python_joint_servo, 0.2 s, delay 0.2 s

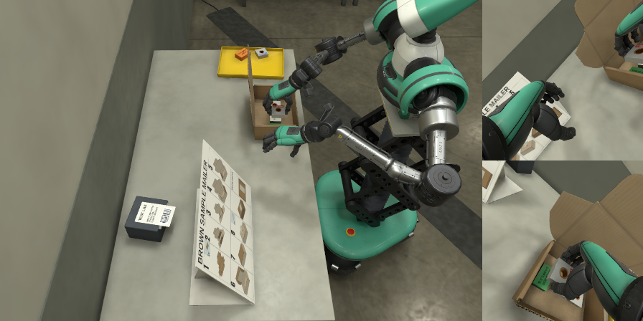R joints 53 16 -56 108 19 -101 59, 482 17 110, 0 0 -100, 100 1 0, 43, tips 15 16 124, 21 74 126, 4 74 125, -12 73 122, -28 69 109. L joints 35 79 -28 124 66 -53 24, 489 262 175, 18 -7 -98, -92 34 -19, 69, tips 14 -5 124, 21 -89 125, 4 -89 125, -12 -90 122, -28 -91 108. Torso joints 291. Base. Camera 618 1160 1208, 0 -63 -77, -100 0 0
right.servo_j([0.921, 0.276, -0.985, 1.888, 0.327, -1.756, 1.035])
right.gripper.move(0.043)
right.move_thumb(0.015, 0.016, 0.124)
right.move_index(0.021, 0.074, 0.126)
right.move_middle(0.004, 0.074, 0.125)
right.move_ring(-0.012, 0.073, 0.122)
right.move_little(-0.028, 0.069, 0.109)
left.servo_j([0.612, 1.373, -0.488, 2.161, 1.152, -0.925, 0.414])
left.gripper.move(0.069)
left.move_thumb(0.014, -0.005, 0.124)
left.move_index(0.021, -0.089, 0.125)
left.move_middle(0.004, -0.089, 0.125)
left.move_ring(-0.012, -0.090, 0.122)
left.move_little(-0.028, -0.091, 0.108)
torso.move(0.291)
base.move(0.000, 0.000, 0.000)

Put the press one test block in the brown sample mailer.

right.servo_j([0.843, 0.285, -1.075, 1.807, 0.237, -1.619, 1.100])
right.gripper.move(0.029)
right.move_thumb(0.018, 0.061, 0.107)
right.move_index(0.020, 0.046, 0.117)
right.move_middle(0.005, 0.061, 0.121)
right.move_ring(-0.012, 0.067, 0.120)
right.move_little(-0.027, 0.069, 0.109)
left.servo_j([0.608, 1.377, -0.488, 2.160, 1.155, -0.918, 0.412])
left.gripper.move(0.070)
left.move_thumb(0.015, -0.005, 0.124)
left.move_middle(0.004, -0.090, 0.125)
left.move_little(-0.028, -0.091, 0.109)
